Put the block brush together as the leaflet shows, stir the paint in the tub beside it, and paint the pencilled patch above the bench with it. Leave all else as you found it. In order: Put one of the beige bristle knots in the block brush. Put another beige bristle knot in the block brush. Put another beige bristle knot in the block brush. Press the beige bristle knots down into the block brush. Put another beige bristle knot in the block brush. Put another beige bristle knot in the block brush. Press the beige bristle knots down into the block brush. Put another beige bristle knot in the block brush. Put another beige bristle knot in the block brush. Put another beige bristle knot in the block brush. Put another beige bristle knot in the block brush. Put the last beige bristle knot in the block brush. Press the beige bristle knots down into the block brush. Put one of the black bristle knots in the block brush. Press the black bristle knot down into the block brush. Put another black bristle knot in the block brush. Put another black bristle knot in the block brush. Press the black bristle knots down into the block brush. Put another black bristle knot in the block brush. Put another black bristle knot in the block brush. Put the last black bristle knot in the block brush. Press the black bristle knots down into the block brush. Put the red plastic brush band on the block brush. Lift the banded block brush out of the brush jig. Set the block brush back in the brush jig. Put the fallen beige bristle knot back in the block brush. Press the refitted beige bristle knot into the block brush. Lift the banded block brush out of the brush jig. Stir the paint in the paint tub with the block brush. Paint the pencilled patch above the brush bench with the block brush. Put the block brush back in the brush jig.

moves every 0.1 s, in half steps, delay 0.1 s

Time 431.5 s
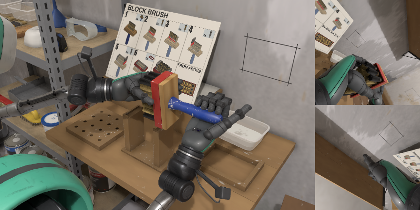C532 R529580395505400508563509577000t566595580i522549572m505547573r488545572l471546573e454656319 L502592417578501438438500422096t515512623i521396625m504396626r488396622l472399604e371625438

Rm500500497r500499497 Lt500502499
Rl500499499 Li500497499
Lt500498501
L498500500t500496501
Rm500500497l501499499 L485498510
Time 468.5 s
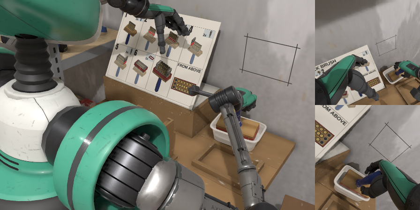C532 R559637461521592532550462577039t515520624i523574625m506575625r490540566l479539560e544628345 L510582476538592492438519424096t515512623i521396625m504394626r488393622l472395602e399574484

Rt500503500i500496500m500496500r500500499l501500500
Rt500503500r500500501
Rt500495501i500497501m500497501r500500501l500500501
Ri500496500m500496500
Ri500496500m500496500
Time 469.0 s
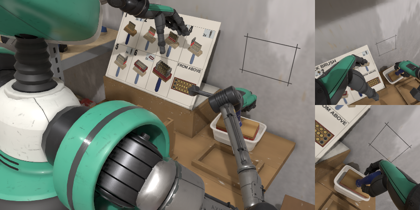C532 R559637461521592532550462577030t515524624i523569625m506569625r490540566l479539560e544628345 L510582476538592492438519424096t515512623i521396625m504394626r488393622l472395602e399574484

Ri500495500m500495500
Ri500496500m500496500
Ri500495500m500496500
Ri500495500m500495500
Ri500495500
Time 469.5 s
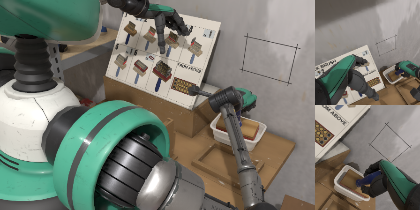C532 R559637461521592532550462577024t515522624i523561625m506562625r490540566l478539560e544628345 L510582476538592492438519424096t515512623i521396625m504394626r488393622l472395602e399574484

Ri500495500m500495500
Ri500495500m500495500
Ri500499500m500498500
Rt501516496i499494497m500495497r500500499l501500499
Rt502530491i498488495m500489494r500500497l501500497
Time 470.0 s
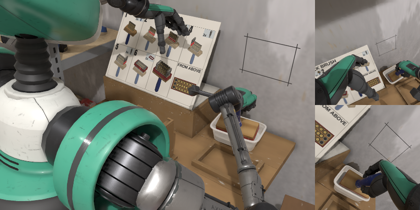C532 R559637461521592532550461577021t515522625i524557626m506558626r490540566l478539560e544628345 L510582476538592492438519424096t515512623i521396625m504394626r488393622l472395602e399574484

Rt504538486i497483492m499484491
Rt503535486m499484491r500500497
Rt503535486i495482492m499482491r500500497l501500497
Ri495482492m500482490
Rr500500497
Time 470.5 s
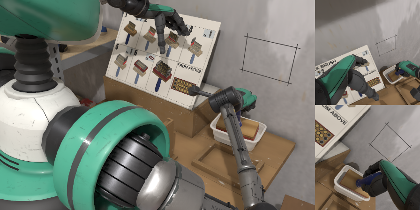C532 R559637461521592532550461577016t515526624i522557625m506558625r490540561l479539555e544628345 L510582476538592492438519424096t515512623i521396625m504394626r488393622l472395602e399574484

Rr500500497l500500498
hold
hold
Rm504482490r500501498l500501498
hold
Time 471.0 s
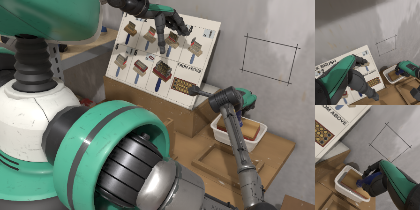C532 R559637461521592532550461577012t515528624i527553624m501557625r491540559l479539553e544628345 L510582476538592492438519424096t515512623i521396625m504394626r488393622l472395602e399574484

hold
Rt503530489i493487494m496480490r499501499l500501499
Rt505532487m494479489
Rt506534486i494486493m494478488r499501499
Ri497487494r500502499l500501500
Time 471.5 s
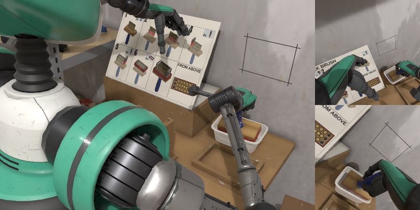C532 R559637461521592533550461577008t518531623i521550623m506560626r490541556l478541551e544628345 L510582476538592492438519424096t515512623i521396625m504394626r488393622l472395602e399574484

Rt501528489i499490496m499476488
Rt496518493m500486494l500501500
Rt496519492i499489496m500486494
Rt496521491i498489495m500486493
Rt497524489i497487494m501483491
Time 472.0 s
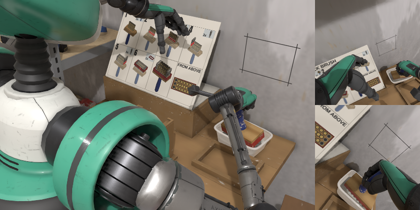C532 R559636461521592533550461577000t521539621i523549624m504555625r490543555l478542551e544628345 L510582476538592492438519424096t515512623i521396625m504394626r488393622l472395602e399574484

Rt497525488i496487494m501482491
hold
Rt497526488i499485493m498482491
Rt497527487i497484493m497482490
Rm497481490
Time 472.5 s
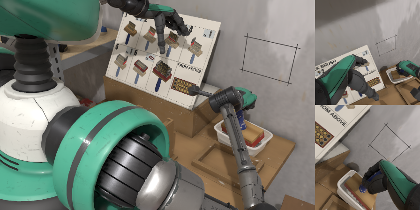C532 R559636461521592533550461577000t521539622i522548624m508554625r490543555l478542551e544628345 L510582476538592492438519424096t515512623i521396625m504394626r488393622l472395602e399574484

hold
Rt497528486i495484492m497480489
hold
hold
hold
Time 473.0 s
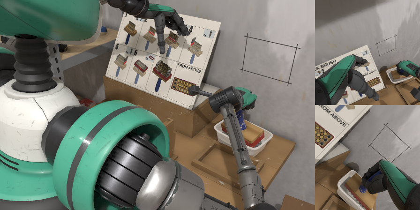C532 R559636461521592534550461577000t521539622i524547625m506554626r489543555l478542551e544628345 L510582476538592492438519424096t515512623i521396625m504394626r488393622l472395602e399574484

Rt498529486
hold
hold
Rt498523490i495489495m498484492
Rt497513496i498501500m499492496r500498503l501499500
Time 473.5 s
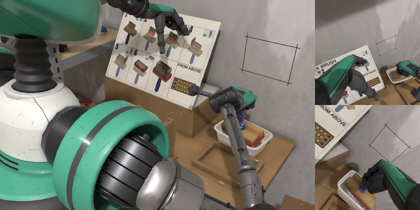C532 R559636461521592534550461577000t521539622i523548625m507554626r490543555l478542551e544628345 L510582476538592492438519424096t515512623i521396625m504394626r488393622l472395602e399574484

Rt494488504i502526505m499510502r500494524l503494510
Rt494465504i502548502m497536503r499515557l503496535
Rt495456502i501550499m500544500r496556564l498524555
Rt497461498i498532496m497539498r498565544l491563543
Rt499477496i497515496r499552512l490561521
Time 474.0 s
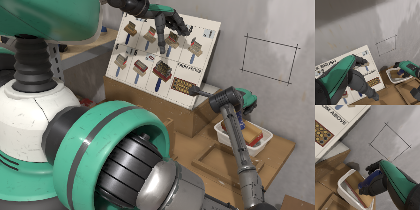C532 R559637461521592532550462577083t516500626i523599626m507596628r487583623l476560607e544628345 L510582476538592492438519424096t515512623i521396625m504394626r488393622l472395602e399574484

Rt499488497m497510497r501519499l496538499
Rr500510498l500513495
R501498496504502503500t500507501i500494501m500497499r500497499l501498501
R504496487509508509500t500509501i500488501m500490500r500490499l501499501
R510498483514512512500i500491501m500488500l500496502
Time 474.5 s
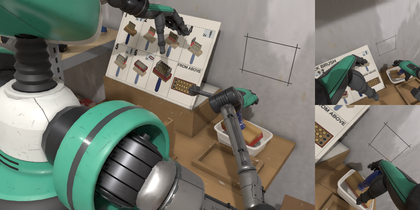C532 R560637460519592535553461575090t515495624i521598626m504601625r488599622l472597606e544629344 L510582476538592492438519424096t515512623i521396625m504394626r488393622l472395602e399574484

R512502484516514514500t500505500m500495500r500495500l500497501
R513510488518514514500t500501500i500501500r500498500
R511516492518516514500t500508501i500496500m500499500
R509520495518516514500t500502500i500500499
R508520499518516514500t500503500i500501500m500499500e482518488
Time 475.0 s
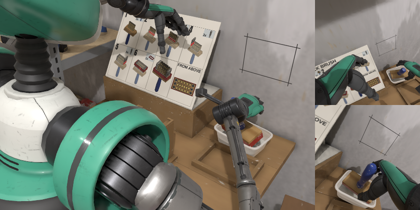C532 R562639458513588546566458562077t515501625i521593626m504595625r488593621l473590609e541632339 L510582476538592492438519424096t515512623i521396625m504394626r488393622l472395602e399574484

R510520501516514514500t500511500i500496500m500496500
R508522503514512512500t500501500i500498500m500499500
R509520505511510509500t500507500i500493500m500497500
R507518505t500493499i500502499m500501500
R504514503i500502500
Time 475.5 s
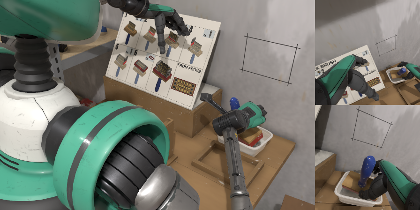C532 R565644459510583555577458549068t515507625i521589625m504592625r488593621l473590609e535638338 L510582476538592492438519424096t515512623i521396625m504394626r488393622l472395602e399574484

Rm500501500
hold
hold
R500500500
hold
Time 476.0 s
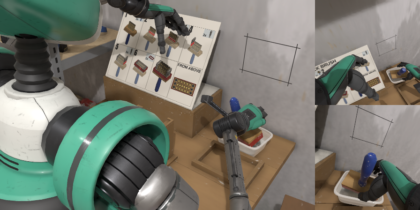C532 R565645459510583555577458549076t515501624i521592625m504593625r488593621l473590609e535638338 L510582476538592492438519424096t515512623i521396625m504394626r488393622l472395602e399574484

R500502500t500504500i500496500m500496500r500496500l499501500
R500506500t500508501i500498500m500498500
R502510502498500502500t500503500i500499500r500498500
R504512501499498504500t500504500i500499500m500499500r500499500
R506512501499498504500t500499500i500498500m500498500
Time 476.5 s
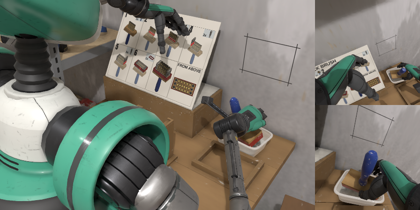C532 R565647459509583555577460549069t515506624i521590626m504590625r488590621l472591609e535638338 L510582476538592492438519424096t515512623i521396625m504394626r488393622l472395602e399574484

R506514501499500504500t500499500
R504514501
R504512501500500502500
R502510500500498502500
R502506500
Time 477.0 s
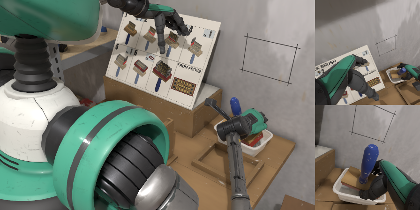C532 R566650460506584554578462550066t516507624i521588625m504588625r488589621l472591609e535638338 L510582476538592492438519424096t515512623i521396625m504394626r488393622l472395602e399574484

Rt499497500
Rt498496500
hold
Rt497496500
Rt497495500
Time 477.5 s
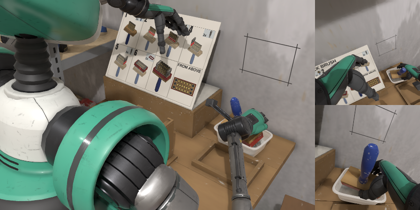C532 R567650460506584554578462550066t516507625i521588625m504588625r488589621l472591609e535638338 L510582476538592492438519424096t515512623i521396625m504394626r488393622l472395602e399574484

Rt498498500i500496500m500495500r500494500l500495501
R498504498t499498500i500490500
R496504499i500496500m500495500l500495500
Ri500496500m500495500r500495500l500496500
R498504498t499498500m500499500r500495500l500496500
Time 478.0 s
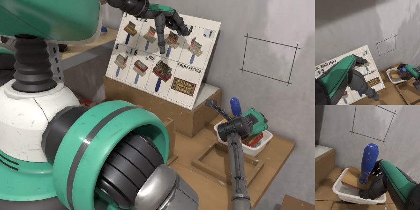C532 R566650460506584554578462550060t516508625i521582626m504583625r488584621l472585609e535638338 L510582476538592492438519424096t515512623i521396625m504394626r488393622l472395602e399574484

Rt499511499i500493499m500498499r500494500l500495500
Rt500525497i500486498m500495499
Rt501537492i500480496m500491498r500495500
Rt501535493i500481497
Ri500479497m500490499l500498500
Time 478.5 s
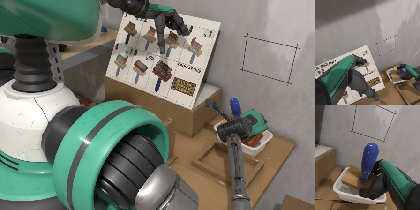C532 R566651459506584554578462550054t517511625i521580625m504581625r488581622l472581609e535638338 L510582476538592492438519424096t515512623i521396625m504394626r488393622l472395602e399574484

Rt500529494i500481497
Rt500525496i499484498m500492499
Rt499521497i499486498m500494499r500496500
Rt499516498i500489499m500495499r500497500l501499500
Rt499514498i500490499m500496499
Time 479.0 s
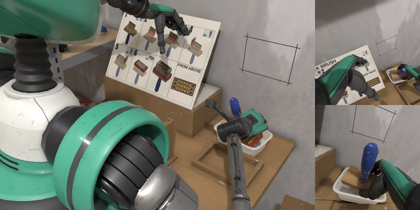C532 R566651459506584555577462550055t517510625i521580625m504580625r488580622l472580609e535638338 L510582476538592492438519424096t515512623i521396625m504394626r488393622l472395602e399574484

hold
Rl500499500
Rt499517499i500489499
Rt499518499
Rm501495500
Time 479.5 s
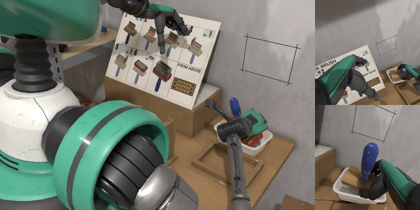C532 R566651459506584555577461550055t516510624i521580625m504580625r488580622l472580609e535638338 L510582476538592492438519424096t515512623i521396625m504394626r488393622l472395602e399574484

Rt499519498
Ri500488498
Rt499520497m500495499
Rt499528495i499483497m500492498r500496499l500498500
Rt500533493i499481497m500491498r500495499
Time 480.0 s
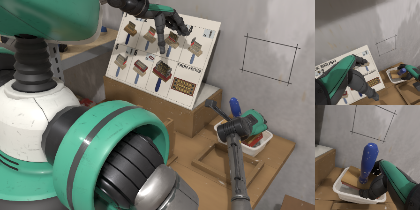C532 R566651459506584555578462550054t516510625i521579625m504580625r488580622l472580609e535638338 L510582476538592492438519424096t515512623i521396625m504394626r488393622l472395602e399574484

R500500502498498502500t500534493i499480497m500490498
R503494506495494507500t500533493l500498500
R505492509495488509500t500532494i500481497
R508490513495486509500t500531494i500482497m500492498l500498500
R506490513495486509500t499529495i500483497r501496500
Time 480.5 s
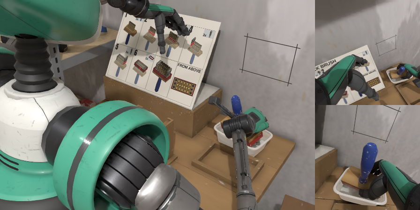C532 R567650461498586552576467557054t516510625i520579626m504579625r487579621l472579609e538635339 L510582476538592492438519424096t515512623i521396625m504394626r488393622l472395602e399574484

R504490516495486509500t499527496i500484498m501493499
R504492518495486509500t499526496i500485498r501497500
R504492518495486509500t499525496m501494499
R504494516497488506500i500486498
R502494512
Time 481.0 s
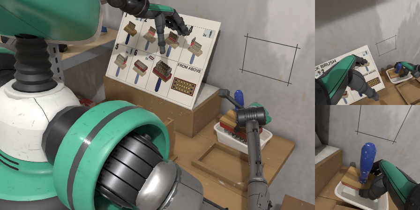C532 R568649465485587547570476567054t516509625i521579626m504579625r488579622l472579609e542630344 L510582476538592492438519424096t515512623i521396625m504394626r488393622l472395602e399574484

R499494510500496502500
R499496510t500526496
R502498512500496500500
R502498512
R501498510500498500500
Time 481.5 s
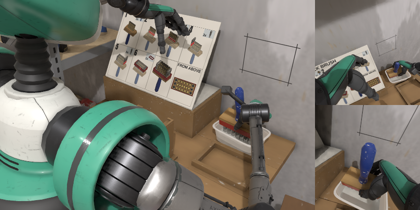C532 R568648468483587546568477569054t516509625i521579626m504579625r488579622l472579609e543630347 L510582476538592492438519424096t515512623i521396625m504394626r488393622l472395602e399574484

R501498510500496502500
R501498510
R501496510498498500500
R499496510498496500500
R501496510
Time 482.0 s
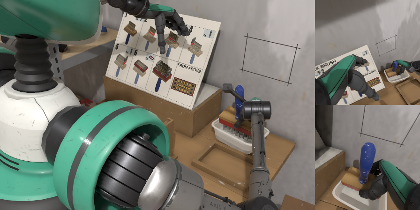C532 R568648471481588544566478572054t516509625i521579626m504579625r488579622l472579609e543629351 L510582476538592492438519424096t515512623i521396625m504394626r488393622l472395602e399574484

R502498512500496500500
R502498512
R502498512500498502500
R502498512500496502500
R501498510
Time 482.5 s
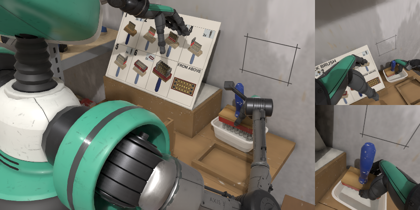C532 R569648474479588543564479574054t516509625i521579626m504579625r488579622l472579609e543628354 L510582476538592492438519424096t515512623i521396625m504394626r488393622l472395602e399574484

hold
hold
hold
R497492492502500498500
R494484485
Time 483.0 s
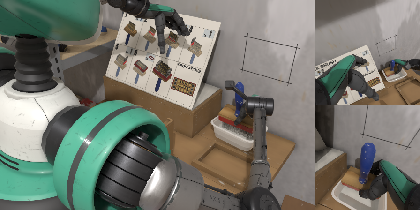C532 R569648475478588543563479574054t516509625i521579626m504579625r488579622l472579609e543627355 L510582476538592492438519424096t515512623i521396625m504394626r488393622l472395602e399574484

R496476482504500497500t501527496i500485497m500493498l500498500
R496470484505498495500
R494466489505498495500
R495464491505498495500
R495464493505498495500t501528496l500498500e508490487
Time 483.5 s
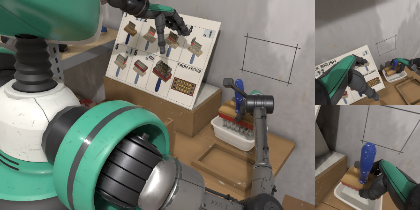C532 R568641471481587546562474574054t516509625i521578625m504579625r488579622l472578609e544627351 L510582476538592492438519424096t515512623i521396625m504394626r488393622l472395602e399574484

R497464494505498495500
R497466496506500497500
R497468496506500497500t500529495r500497499
R497472496506498497500
R498476498504498497500
